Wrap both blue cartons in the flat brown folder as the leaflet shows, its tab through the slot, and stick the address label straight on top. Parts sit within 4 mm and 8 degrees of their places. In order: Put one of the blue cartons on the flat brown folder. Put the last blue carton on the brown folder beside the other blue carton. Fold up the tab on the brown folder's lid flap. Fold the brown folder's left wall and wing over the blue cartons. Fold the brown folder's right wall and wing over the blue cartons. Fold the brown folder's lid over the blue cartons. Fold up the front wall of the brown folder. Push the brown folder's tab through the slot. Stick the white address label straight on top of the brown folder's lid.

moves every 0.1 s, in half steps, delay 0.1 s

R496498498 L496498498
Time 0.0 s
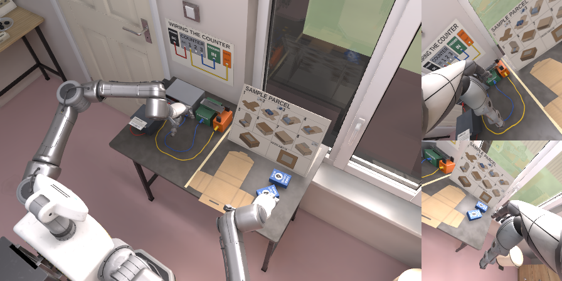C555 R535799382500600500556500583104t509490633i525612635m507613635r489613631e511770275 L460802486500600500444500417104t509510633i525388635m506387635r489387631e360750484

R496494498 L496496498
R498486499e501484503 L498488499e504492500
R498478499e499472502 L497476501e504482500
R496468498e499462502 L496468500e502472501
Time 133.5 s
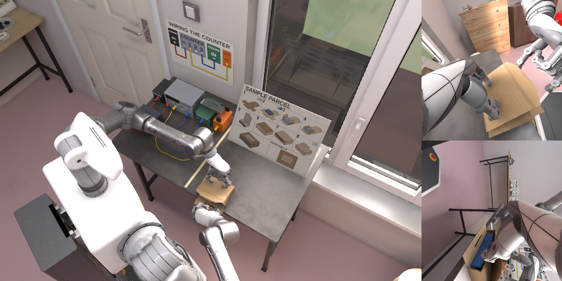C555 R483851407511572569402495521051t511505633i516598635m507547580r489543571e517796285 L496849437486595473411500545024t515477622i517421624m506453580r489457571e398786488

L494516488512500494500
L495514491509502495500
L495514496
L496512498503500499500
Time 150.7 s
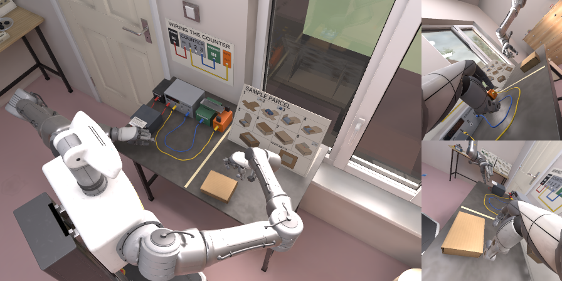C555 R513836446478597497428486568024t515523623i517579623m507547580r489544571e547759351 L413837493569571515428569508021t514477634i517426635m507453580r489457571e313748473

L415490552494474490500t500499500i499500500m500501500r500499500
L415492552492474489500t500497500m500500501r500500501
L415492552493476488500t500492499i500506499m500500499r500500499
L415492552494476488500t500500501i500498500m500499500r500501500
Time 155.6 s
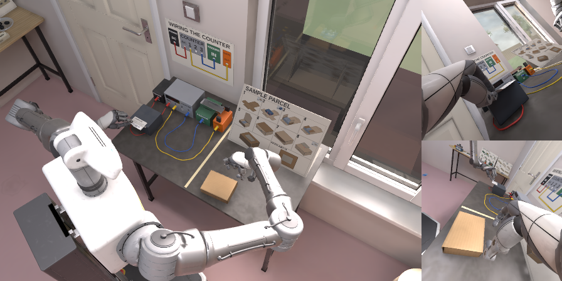C555 R513836446478598497428486568024t515523623i517579623m507547580r489544571e547759351 L388842524571561535445579473000t518455632i518444636m507453576r489457568e312757468

L502494496t503468482m500500497r500500497
L504488495t503469483i509542473m500500497r500499497
L504486495t503470483m500500497r500499497
L504486495t502470484m500500497r500499497
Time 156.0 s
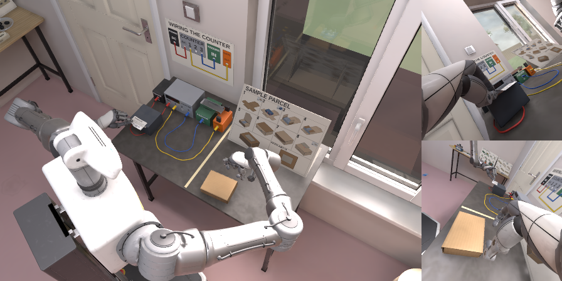C555 R513836446478598497428486568024t515523623i517579623m507547580r489544571e547759351 L388841524571562535445579472000t518453632i518444636m507453572r489456564e311755468

L505484494t502470484m500500497r500499497
L504466495t502470483m500500497
L503438495t502470483m500499498r500499499e496444518
L496418494t503468482i509539474m500499498r500499499
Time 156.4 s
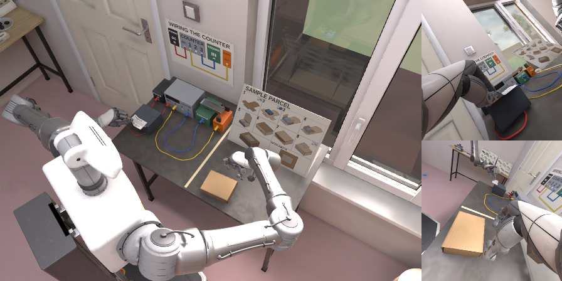C555 R513836446478598497428486568024t515523623i517579623m507547580r489544571e547759351 L390835525570562535444578472000t518456633i519447635m507452569r489455561e311748470

L494410490t503465481i508537476
L495434491t503466482i508538475
L499472497501500498500t503466482
Lt503467482
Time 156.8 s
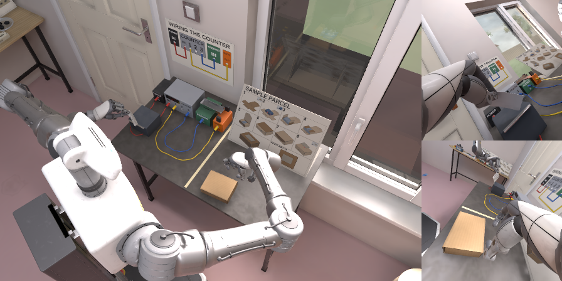C555 R513836445478598497428486568024t515523623i517579623m507547580r489544571e547759351 L389822523570562535444579473000t518456632i519446635m507452567r489454560e310734472

Lt503467482
Lt503467482
L500496496t503467482
Lt503467482
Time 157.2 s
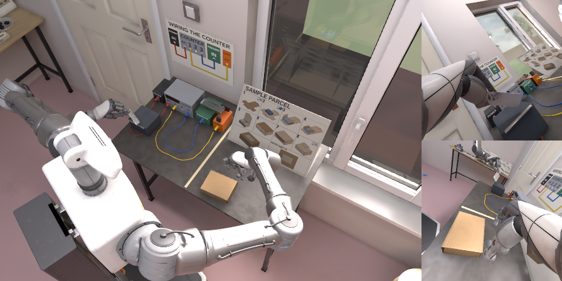C555 R513836446478598497428486568024t515523623i517579623m507547580r489544571e547759351 L389822524571561535445579473000t518456632i519446635m507452567r489454560e310735472

Lt503467482
L505498494t503467482
L534498472495496497500t503467482
L565498447489492495500t503467482
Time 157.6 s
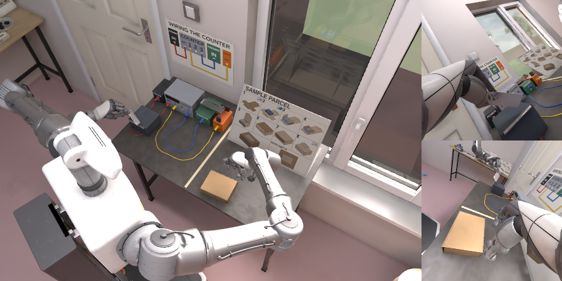C555 R513836446478598497428486568024t515523623i517579623m507547580r489544571e547759351 L392822521571561535446579471000t518456632i519446635m507452567r489454560e310735472

L580496434488492492500t503467482e497526492
L581496432488492492500t502467482e500538491
L580498434487492494500t502467482e503546490
L580498434487492494500t502467482e503552488
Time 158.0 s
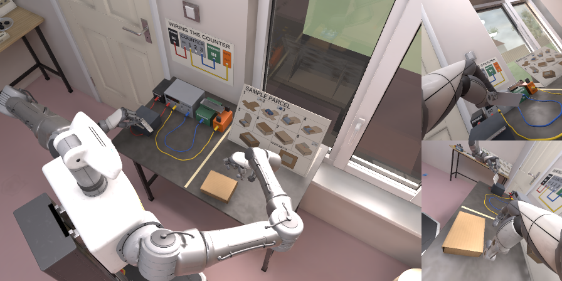C555 R513836446478598497428486568024t515523623i517579623m507547580r489544571e547759351 L410822507572561534453579460000t518456632i519446635m507452567r489454560e309743469

L579498436488492492500t502467482e505562485
L580496434486492491500t502467482e511568485
L579496436486492493500t502467482e519570489
L580498434487494494500t502467482e528576489
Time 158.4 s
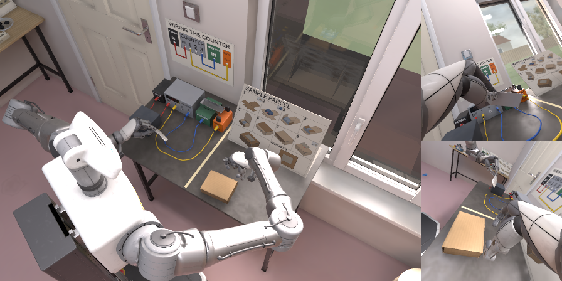C555 R513836446478598497428486568024t515523623i517579623m507547580r489544571e547759351 L428822493573560534461577449000t518456632i519446635m507452567r489454560e311759466

L580498434488494492500t502467482e535582488
L579498436488492492500t502467482
L579498438487492494500t502467482
L579498436486494493500t502467482
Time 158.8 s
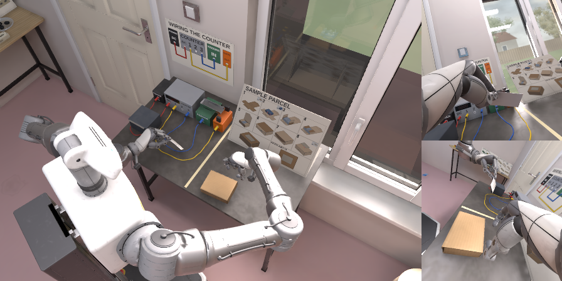C555 R513836446478598497428486568024t515523623i517579623m507547580r489544571e547759351 L446822479574558533469573440000t518456632i519446635m507452567r489454560e320778461

L580498434486494491500t502467482
L580498434488492492500t502467482
L579500436487492494500t502467482
L579500436487492494500t502467482
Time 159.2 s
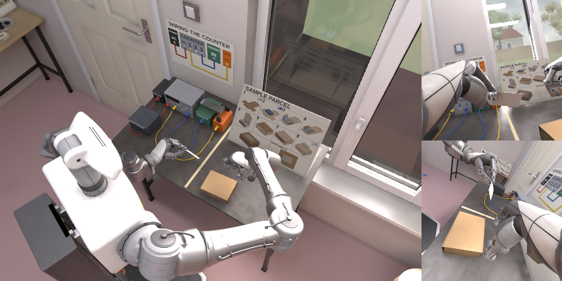C555 R513836446478598497428486568024t515523623i517579623m507547580r489544571e547759351 L464822466575557532477569431000t518456632i519446635m507452567r489454560e335798453

L580498434486492491500t502467482
L578500435486492491500t502467482
L578508435486492491500t502467482
L573520440486492491500t502467482
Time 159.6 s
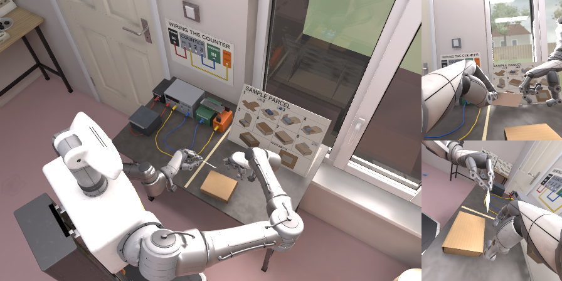C555 R513836446478598497428486568024t515523623i517579623m507547580r489544571e547759351 L482823451577556532487562423000t518456632i519446635m507452567r489454560e354814439

L550550460486490491500t502467482
L525572476486490493500t502467482
L507550490t502467482
L499516497t502467482i508539474
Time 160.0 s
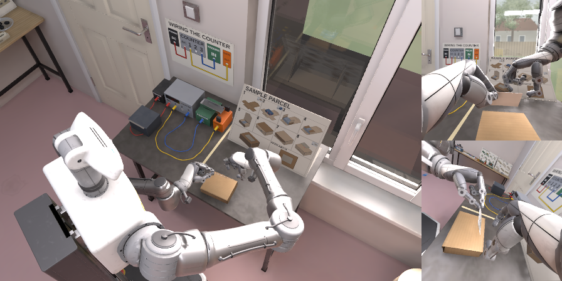C555 R513836446478598497428486568024t515523623i517579623m507547580r489544571e547759351 L490834445577555532495556417000t518456632i519446635m507452567r489454560e363819428

Lt502467482
L496500498500500500500t502467482
L498498499t502467482
Lt502467482
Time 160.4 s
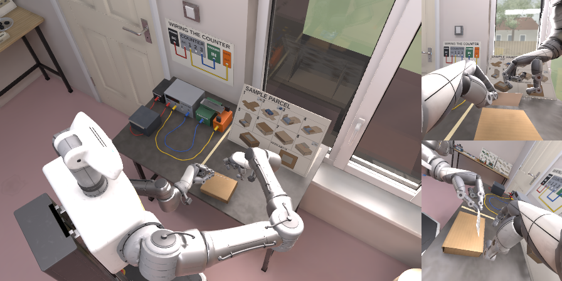C555 R513836446478598497428486568024t515523623i517579623m507547580r489544571e547759351 L490835445577555532495556417000t518456632i519446635m507452567r489454560e363819428

Lt502467482
Lt502467482
L497500501t502467482
Lt502467482
Lt502467482
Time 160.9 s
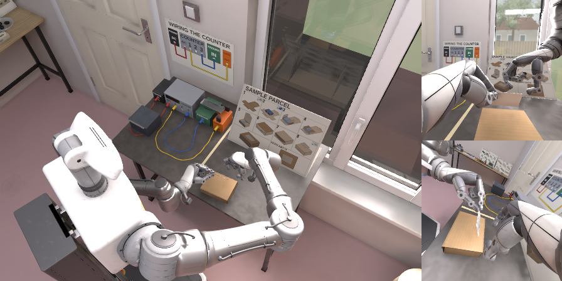C555 R513836446478598497428486568024t515523623i517579623m507547580r489544571e547759351 L490835446577555532495556417000t518456632i519446635m507452567r489454560e363819429

Lt502467483
Lt502467483
Lt502467483
L499510502498502499500t502467483
L498530504498504499500t502467482
L499536502501504498500t502467482
L500526500500504500500t502467483
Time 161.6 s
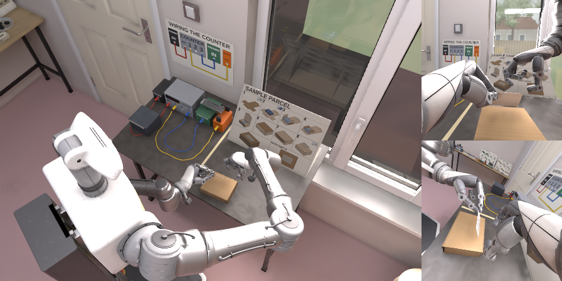C555 R513836446478598497428486568024t515523623i517579623m507547580r489544571e547759351 L490839446578555530493555417000t518456633i519446635m507452567r489454560e362818429

L497514496t502467483
L495510491500500500500t502468483
L492514485t502467483
L488522479t502467483
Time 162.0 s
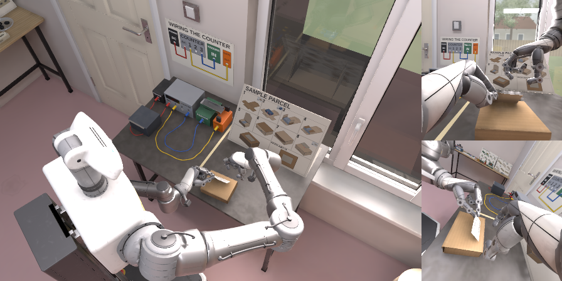C555 R513836446478598497428486568024t515523623i517579623m507547580r489544571e547759351 L490843445579554529493555417000t518456633i519446635m507452567r489454560e362819428

L491520482t502467483
L495508491t502467483
Lt502467483
Lt502467483
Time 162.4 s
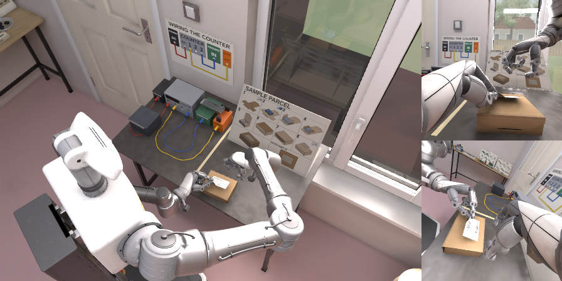C555 R513836446478598497428486568024t515523623i517579623m507547580r489544571e547759351 L488847442579554529493555417000t518456633i519446635m507452567r489454560e361819426

Lt502467483
Lt502467483
Lt502467483
L499498497500502500500t502467483
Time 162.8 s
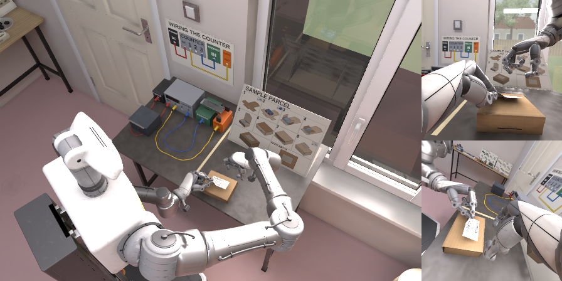C555 R513836446478598497428486568024t515523623i517579623m507547580r489544571e547759351 L488847442579554529493555417000t518456633i519446635m507452567r489454560e361819426

L498498495500506500500t502467483
L498500495500508500500t502467483
Lt501467483
Lt501467483
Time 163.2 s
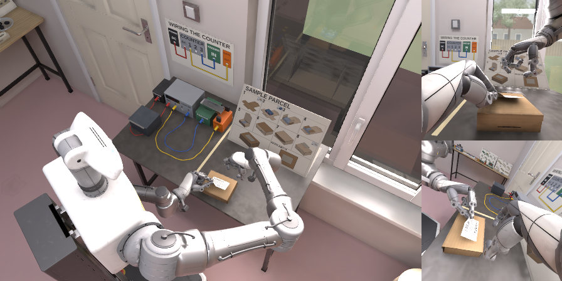C555 R513836446478598497428486568024t515523623i517579623m507547580r489544571e547759351 L488847442580555526489555417000t518456633i519446635m507452567r489454560e360818428

Lt501467483
Lt501467483
L498498499t501467483
Lt501467483
Lt501467483
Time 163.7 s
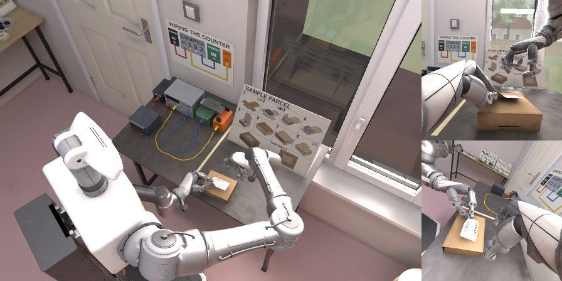C555 R513836446478598497428486568024t515523623i517579623m507547580r489544571e547759351 L488847442580555526489555417000t518456633i519446635m507452567r489454560e360818428

Lt501467483
R496502500500508500500 Lt501467483
R488508501500522500500 Lt501467483
R484510501500532500500e510490485 Lt501467483
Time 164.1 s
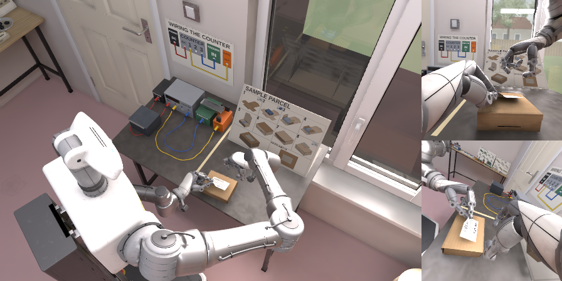C555 R512837446478597498433486573024t515523623i517579623m507547580r489544571e547759350 L488847442580555526489555417000t518456633i519446635m507452567r489454560e360818428

R484512501500534500500 Lt501467483
R483512503501536498500 Lt501467483
R481512502501536498500 Lt501467483
R479510501502534501500 Lt501467483
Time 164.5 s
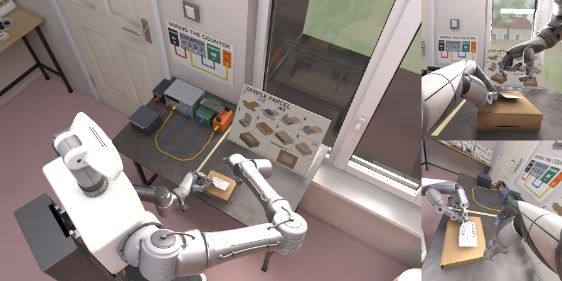C555 R509840447479598503455487589024t515523623i517579623m507547580r489544571e549755347 L488847442580555526489555417000t518456633i519446635m507452567r489454560e360818428

R478512500502534501500 Lt501467483
R478514500502534501500 Lt501467483
R479514501503534499500 Lt501467483
R484520501503532499500 Lt501467483
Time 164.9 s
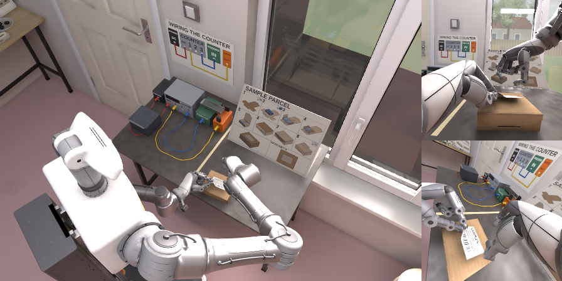C555 R505843448480598509479487597024t515523623i517579623m507547580r489544571e543773338 L488847442580555526489555417000t518456633i519446635m507452567r489454560e360818428

R490534502503526499500 Lt501467483
R493538501503516499500 Lt501467483
R496532500 Lt501467483
R498526499 Lt501467483
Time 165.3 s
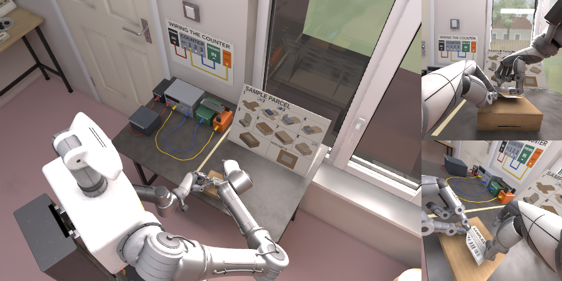C555 R503850449481597512491486599024t515523623i517579623m507547580r489544571e535785334 L488847442580555526489555417000t518456633i519446635m507452567r489454560e360818428

R499522497 Lt501467483
R499524497t500499500 Lt501467483
R499530497 Lt501467483
R499534497 Lt501467483
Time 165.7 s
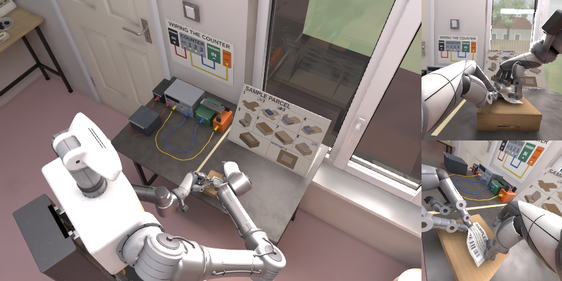C555 R503852449481597512491486599022t516525619i517579623m507547580r489544571e534786335 L488846441580554526489555417000t518456633i519446635m507452567r489454560e361818428

Lt501467483
Rt499497503 Lt501467483
Rt499496504 Lt501467483
Lt501467483
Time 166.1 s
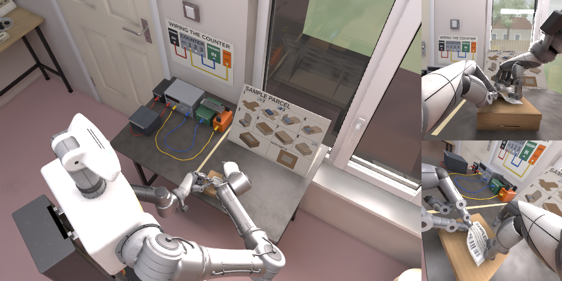C555 R503852449482598511491487599021t516525619i517579623m507547580r489544571e535786335 L488847441580554526489555417000t518456633i519446635m507452567r489454560e361818428

Rt499495505 Lt501467483
Lt501467483
Rt499494506 L500496504499506502500t500483493i504522490
L501494512499520506500t500499500i500501500
Rt498493506 L502492514500530509500t500501500i500499500
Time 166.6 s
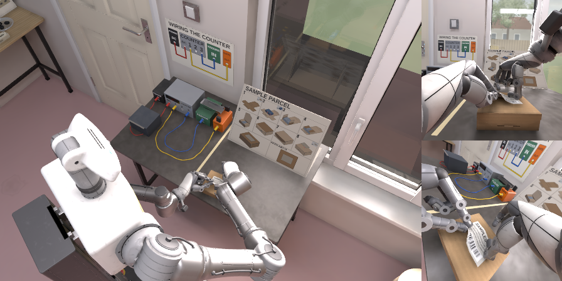C555 R504852449482598511491487599021t516525620i517579623m507547580r489544571e535786336 L488846442580556523485555418000t518456633i518446635m507452567r489454560e359817433

Rt498492506 L503496512500534509500
R499532497 L505498509499534511500t500500499i500499499
Rt498492506 L504498506499536511500t500500499i500497500
L504496506497534510500t499503499i499492499m500500501r500500501
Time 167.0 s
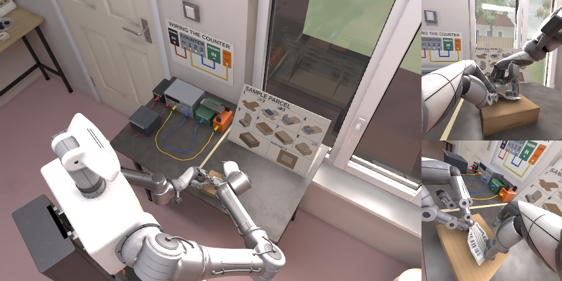C555 R503852449482598511491487599022t516525620i517579623m507547580r489544571e535786336 L489846443579562503462553424000t517460633i519447635m507452567r489454560e357809453

Rt498491506 L502498505497530510500t499504500i498484500m500501506r500502505
L503498504500528509500t499505501i498489499m500502508r500501506
L503498504498526508500t499504502i499495501m500501508r500501506
Rt498490506 L502498505498526508500t499504502i500501501m500499504r500501506
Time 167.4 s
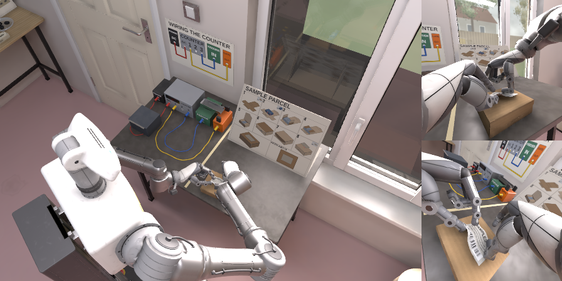C555 R503852449482598511491487599022t516525621i517579623m507547580r489544571e535786336 L489846443573567486443550435005t516464633i517434635m507453574r489455565e360801468

L503498504498526508500m500499504r500501505
L501498503499520506500
Li500501500
Rt498489506 Lt500499500m500500502
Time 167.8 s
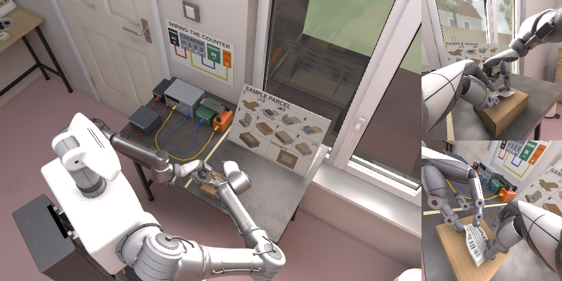C555 R503852449482598511491487599022t516524621i517579623m507547580r489544571e535786336 L489846443567570475431547444007t516467635i517435636m507453579r489456571e363794478

hold
Lt500499499
Lt500499499
hold
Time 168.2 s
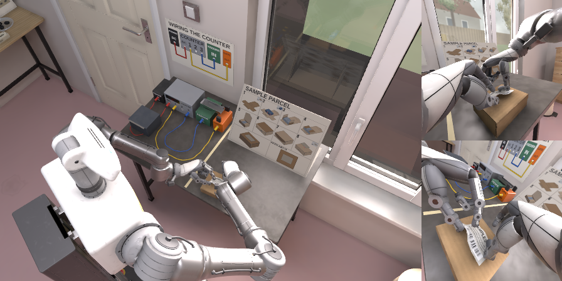C555 R503852449482598511491487599022t516525621i517579623m507547580r489544571e535786336 L489846443567570475431546445005t516465635i517436636m507453580r489456571e363794478

Rt498488505
hold
Lt500499500
Rt497487505 Lt501498500
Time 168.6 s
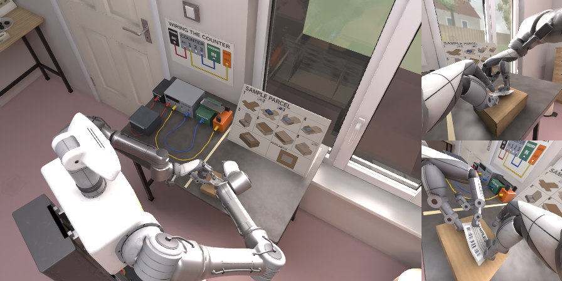C555 R503852449482598511491487599022t516524621i517579623m507547580r489544571e535786336 L489845443567570475431546444005t516465634i517436636m507453580r489456571e363794478

hold
hold
L496502500
L489502499
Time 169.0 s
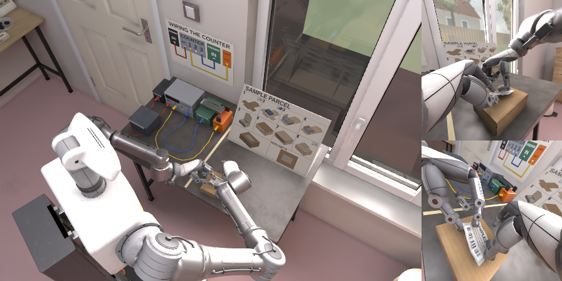C555 R503852449482598511491487599023t515524621i517579623m507547580r489544571e535786336 L489846443567570475431546444003t516463634i517436636m507453580r489456571e362794478

L485500499
L483500498
Rt497487505 L482502500
L484502501
